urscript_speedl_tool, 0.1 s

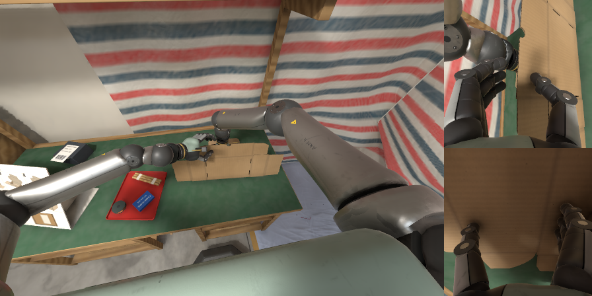R 3 710 509, 0 100 -1, 16 -1 -99, 126, tips 0 -76 145, 23 74 147, 0 74 147, -23 72 147. L -53 502 434, 62 49 61, 5 75 -66, 39, tips 0 29 145, 23 -28 147, 0 -28 147, -23 -28 147. Base. Head -10 50. Camera 1468, 0 77 64, 100 0 0

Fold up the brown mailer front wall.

speedl(in_tool([0.000, 0.000, 0.000, 0.00, 0.00, 0.00]), a=5) # right
rq_move(20) # right
set_thumb([0.000, 0.000, 0.000]) # right
set_index([0.000, 0.000, 0.000]) # right
set_middle([0.000, 0.000, 0.000]) # right
set_ring([0.000, 0.000, 0.000]) # right
speedl(in_tool([-0.025, -0.006, 0.010, 0.00, 0.00, 0.00]), a=5) # left
rq_move(177) # left
set_thumb([0.000, 0.008, 0.011]) # left
set_index([0.000, 0.000, 0.000]) # left
set_middle([0.000, 0.000, 0.000]) # left
set_ring([0.000, 0.000, 0.000]) # left
set_base([0.000, 0.000, 0.00])
set_head([0.00, 0.00])
